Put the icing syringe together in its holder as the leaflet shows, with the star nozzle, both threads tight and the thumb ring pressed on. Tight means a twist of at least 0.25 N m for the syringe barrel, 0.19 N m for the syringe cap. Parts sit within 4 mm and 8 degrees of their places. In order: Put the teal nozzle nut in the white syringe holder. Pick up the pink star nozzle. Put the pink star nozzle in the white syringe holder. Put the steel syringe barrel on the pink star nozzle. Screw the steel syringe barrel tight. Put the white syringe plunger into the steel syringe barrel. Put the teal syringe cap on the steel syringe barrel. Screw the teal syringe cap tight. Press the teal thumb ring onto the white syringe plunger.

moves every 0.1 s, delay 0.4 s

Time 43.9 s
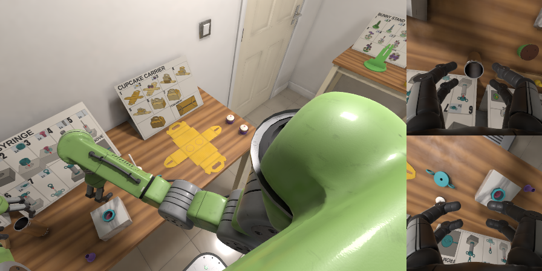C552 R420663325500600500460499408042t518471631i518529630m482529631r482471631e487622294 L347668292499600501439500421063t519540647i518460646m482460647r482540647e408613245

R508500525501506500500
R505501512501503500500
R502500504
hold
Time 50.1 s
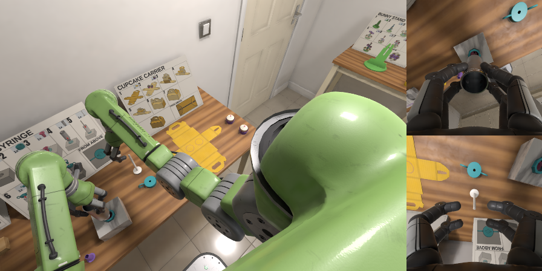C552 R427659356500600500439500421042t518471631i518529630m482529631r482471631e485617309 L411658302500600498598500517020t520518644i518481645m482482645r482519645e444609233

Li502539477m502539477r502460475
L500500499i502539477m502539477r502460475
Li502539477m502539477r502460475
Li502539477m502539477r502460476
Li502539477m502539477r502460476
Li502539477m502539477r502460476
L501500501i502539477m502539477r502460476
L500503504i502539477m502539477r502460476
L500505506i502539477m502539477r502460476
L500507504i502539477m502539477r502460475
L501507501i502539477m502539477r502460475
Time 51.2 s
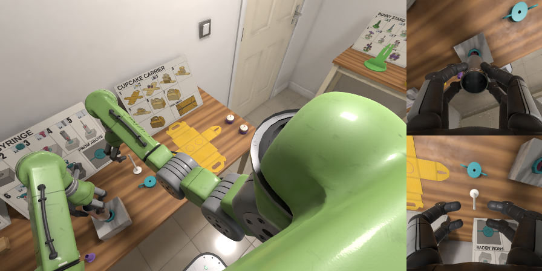C552 R427659356500600500439500421042t518471631i518529630m482529631r482471631e485617309 L411658302500600498598500517020t520518644i518481645m482482645r482519645e444609233

L501507499i502539477m502539477r502460476
L501506498i502539477m502539477r502460476
L501506498501500500500i502539477m502539477r502460476
L501504499t497474486i502539477m502539477r502460475
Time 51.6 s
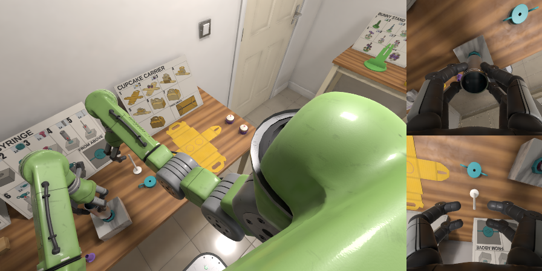C552 R427659356500600500439500421042t518471631i518529630m482529631r482471631e485617309 L411661304501600498598500517020t520518644i518481645m482482645r482519645e443610235

Li503539477m503539477r502460475
Li503539477m503539477r503460476
Li503539477m503539477r503460476
Li503539477m503539477r503460476
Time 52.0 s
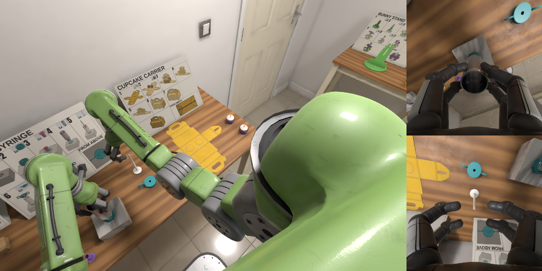C552 R427659356500600500439500421042t518471631i518529630m482529631r482471631e485617309 L411663304500600498598500517020t520518644i518481645m482482645r482519645e444612234

L501500499i503539477m503539477r503460476
L501502499i503539477m503539477r503460476
L501503499500512500500i503539477m503539477r503460476
L501501499500533500500i503539477m503539477r503460476
L501500499500550500500i503539477m503539477r503460476
L501500499500556500500i503539477m503539477r503460476
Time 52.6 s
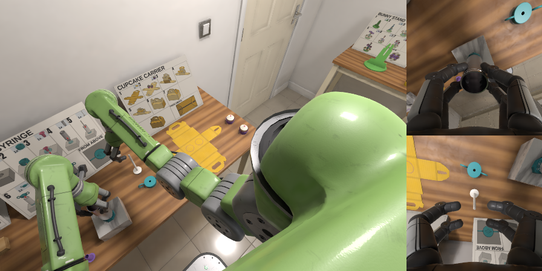C552 R427659356500600500439500421042t518471631i518529630m482529631r482471631e485617309 L411665304500600499598500517020t519518644i518481645m482482645r482519645e444612234

L501499499500556500500i503539477m503539477r503460476
L501500499500556500500i503539477m503539477r503460476
L501500499500556500500i503539477m503539477r503460476
L501500499500555500500i503539477m503539477r503460476
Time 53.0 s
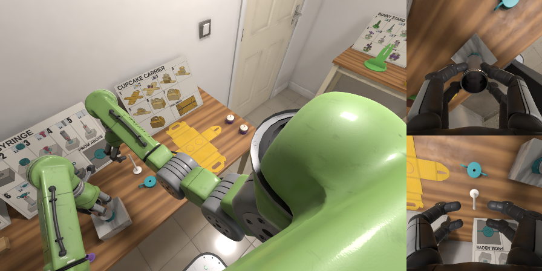C552 R427659356500600500439500421042t518471631i518529630m482529631r482471631e485617309 L411665304499600499597500477020t519518644i518481645m482482645r482519645e444614234

L501500499499556500500i503539477m503539477r503460476
L501500499499556500500i503539477m503539477r503460476
L501500499500556500500i503539477m503539477r503460476
L500500499500556500500i503539477m503539477r503460476
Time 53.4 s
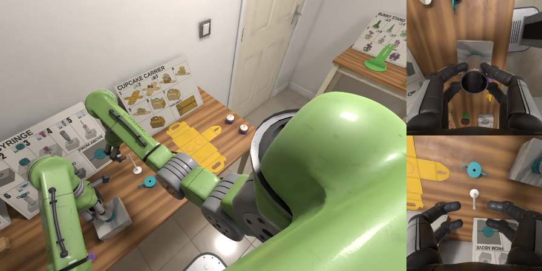C552 R427659356500600500439500421042t518471631i518529630m482529631r482471631e485617309 L411665304498600500551501414020t519518644i518481645m482482645r482519645e444617234

L500500499499556500500i503539477m503539477r503460476
L501500499499555500500i503539477m503539477r503460476
L501500499500555500500i503539477m503539477r503460476
L500500499500556500500i503539477m503539477r503460476
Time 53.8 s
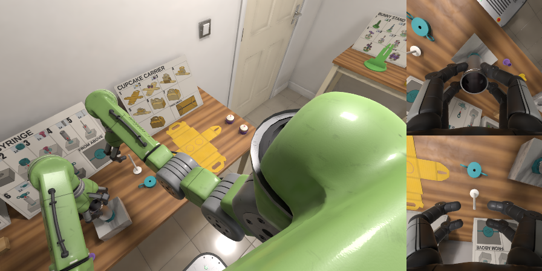C552 R427659356500600500439500421042t518471631i518529630m482529631r482471631e485617309 L411666303498600501473500404020t519518644i518481645m482482645r482519645e443621235

L500500499500556500500i503539477m503539477r503460476e499502502
L500500498500556500500i503539477m503539477r503460476
L500500498500556501500i503539477m503539477r503460476e500500501
L500500499500556501500i503539477m503539477r503460476e500500501
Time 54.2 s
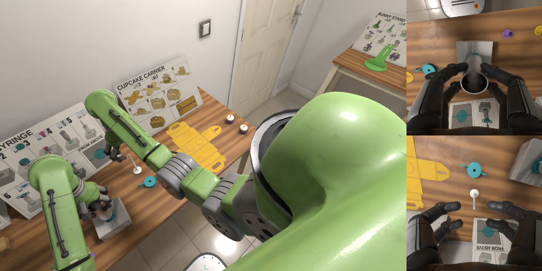C552 R427659356500600500439500421042t518471631i518529630m482529631r482471631e485617309 L411666303499600502412500452020t519518644i518481645m482482645r482519645e443623236

L500500499500556500500i503539477m503539477r503460475e500500502
L500500499500556500500i503539477m503539477r503460475e500501502
L500500499500556501500i503539477m503539477r503460476e500500501
L500500499501556501500i503539477m503539477r503460476
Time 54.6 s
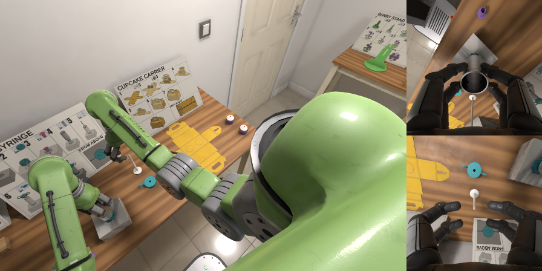C552 R427660356500600500439500421042t518471631i518529630m482529631r482471631e485617309 L411666303501600502405500531020t519518644i518481645m482482645r482519645e442625236

L500500499501556500500i503539477m503539477r503460476
L500500499500556500500i503539477m503539477r503460475
L501500499500543501500i503539477m503539477r503460475
L501500499500522500500i503539477m503539477r503460476
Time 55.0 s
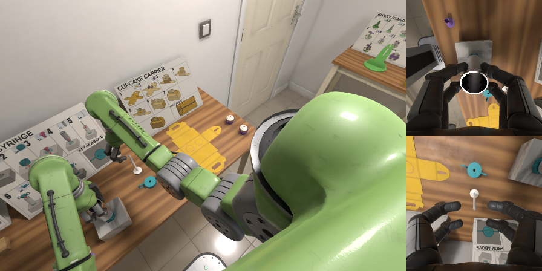C552 R427660356500600500439500421042t518471631i518529630m482529631r482471631e485617309 L410667303502600501447500585020t519518644i518481645m482482645r482519645e442625237

Li503539477m503539477r503460476
L500499499501501500500i503539477m503539477r503460475
Li503539477m503539477r503460475
Li503539477m503539477r503460475
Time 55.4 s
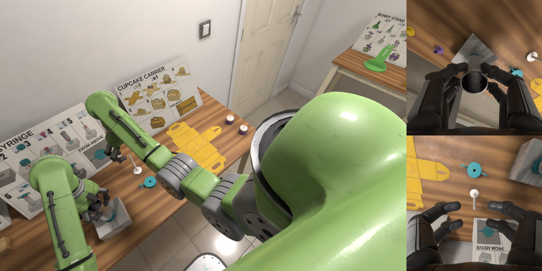C552 R427660356500600500439500421042t518471631i518529630m482529631r482471631e485618309 L410667303501600499529500596020t519518644i518481645m482482645r482519645e442627237

Li503539477m504539477r503460475
Lt499486494i502522491m502522491r502478490
Lt500501500i500501500m500501500r500499500
L501498499500494500500i500499500m500499500r500501500
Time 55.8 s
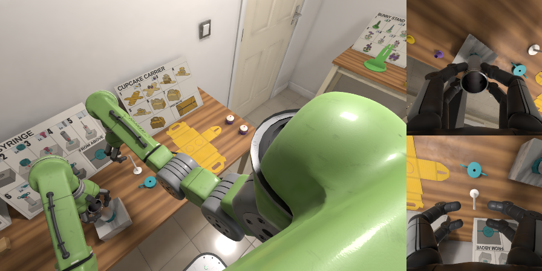C552 R427660356500600500439500421042t518471631i518529630m482529631r482471631e485618309 L410667303502600500535500594020t519518644i518481645m482482645r482519645e442628237

L501497499500482500500t500501500i500499500m500499500r500501500
L501498499500468500500t499501500i500499500m500498500r500501500
L501498499500456500500t499502500i500498500m500498500r500502500
L501499499500448501500t499509500i500491500m500491500r500508500e501487498
L501499499500446501500t499511501i500489501m500489501r500510501
L501499499500445500500i500490501m500492501r500509501
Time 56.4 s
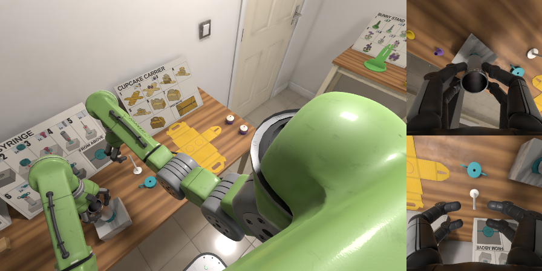C552 R427660356500600500439500421042t518471631i518529630m482529631r482471631e485618309 L410666303502600500524500597025t520520645i518479645m482479646r482522645e442627237

L501500499500445500500t500503501i500496500m500497500r500504500
L501500499500445500500i500500501r500501500
L501499500501446500500i500501500r500499500
L501499499501445500500
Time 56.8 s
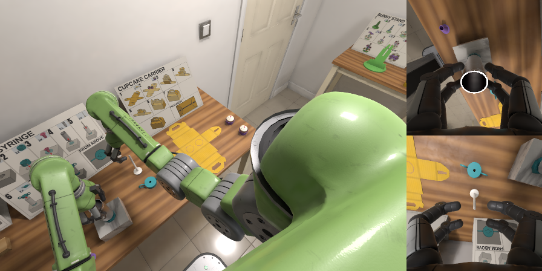C552 R427661356500600500439500421042t518471631i518529630m482529631r482471631e485618309 L410667303501600501456500590041t519529645i518472646m482472646r482528646e443623236

L501499498500446500500
L501499498500445500500
L500499499500445500500
L501500500500445500500
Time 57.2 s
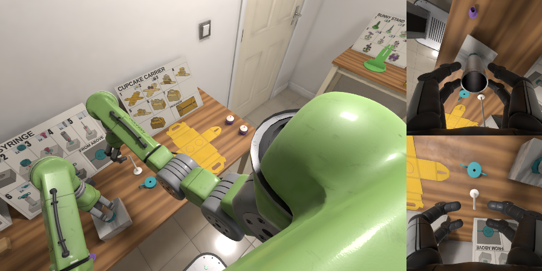C552 R427661356500600500439500421042t518471631i518529630m482529631r482471631e485618309 L411667303500600501405500531048t519532646i518468647m482469646r482532646e443619235

L501499500500445500500e499495501
L501499500500445500500
L500499499500445500500
L501499499501445500500e499495500
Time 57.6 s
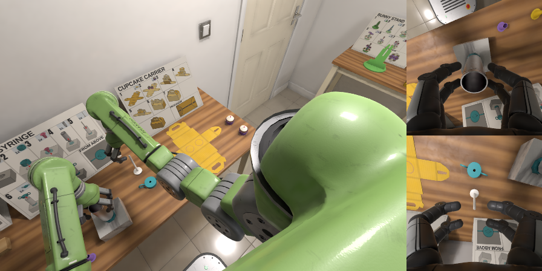C552 R427661356500600500439500421042t518471631i518529630m482529631r482471631e485618309 L411667303499600501411500454047t519532646i518469646m482469646r482531646e444615234

L501499499501445500500e499501501
L501499499500446500500
L500499499500445500500e499500502
L501500499500446500500
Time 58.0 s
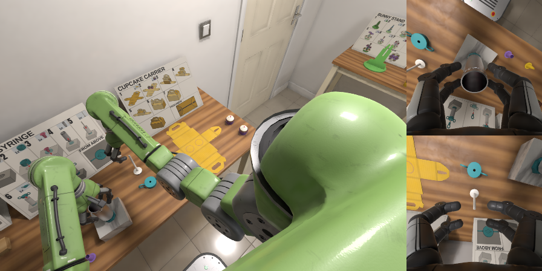C552 R427661356500600500439500421042t518471631i518529630m482529631r482471631e485618309 L411667303498600500470500405047t519532646i518469646m482469646r482531646e444611234

Re499499501 L501500499500445500500e499503501
L501498499501445500500
Re499498501 L500499499501445500500e499502501
L500500499500445500500
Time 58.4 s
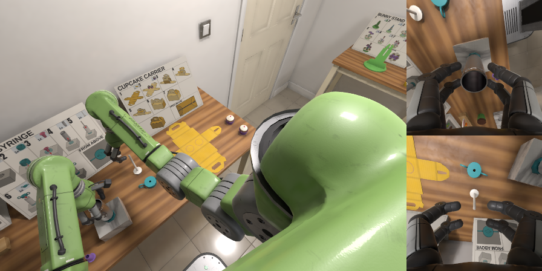C552 R427660356500600500439500421042t518471631i518529630m482529631r482471631e485618309 L411666304498600499538500407047t519532646i518469646m482469646r482531646e444610234

L500500499500445500500
L501499499500445500500
L501499499500445500500
L501499499500457500500t500495500i500505500m500505500r500495500
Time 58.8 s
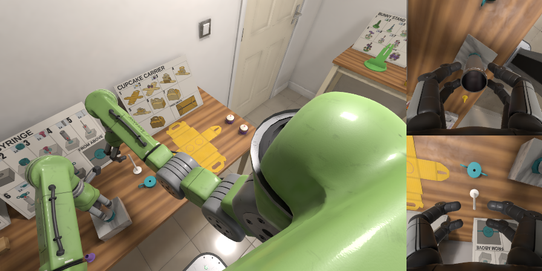C552 R427659356500600500439500421042t518471631i518529630m482529631r482471631e485616309 L411665304500600499596500471047t519532646i518469646m482469646r482531646e444610234

L500500499500478500500t500489500i500511500m500510500r500489500
L501501499t500489500i500512500m500511500r500489500
L501502499t500497499i500505499m500505499r500495499
L501502499500513501500t500489496i500518494m500518494r500481494
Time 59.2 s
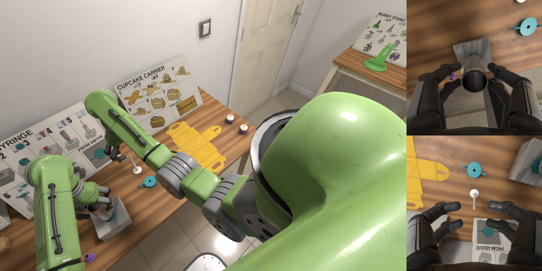C552 R427659356500600500439500421042t518471631i518529630m482529631r482471631e485616309 L410665304501600499588500548047t519532646i518469646m482469646r482531646e444606234

L500501499500534501500t500477490i500533483m500533484r500466483
L501500499500551500500t500471485i500541475m500541476r500457474
L501499499500557500500i500540476m500539477r500459475
L501499499500557500500i500539477r500460476
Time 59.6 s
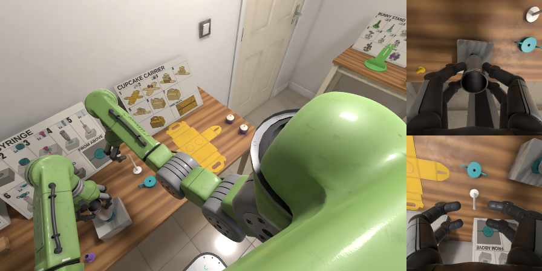C552 R427659356500600500439500421042t518471631i518529630m482529631r482471631e485616309 L410665304501600499577500564028t519522646i518478646m482478646r482523647e444605234

L501499499500557500500
L501500499500557500500t498474487
L501500499500557500500
L501500499500556500500
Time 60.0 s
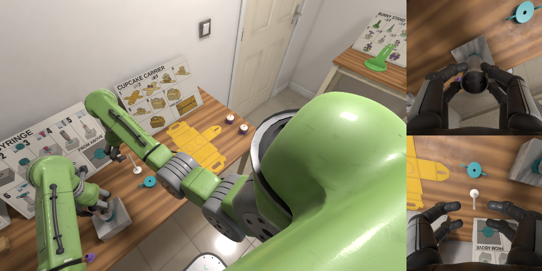C552 R427659356500600500439500421042t518471631i518529630m482529631r482471631e485616309 L411666304500600498600500507021t520518644i518481645m482481645r482520645e444607233

L501500499500557500500
L501500499500557500500
L501500499499557500500
L500500498499557500500
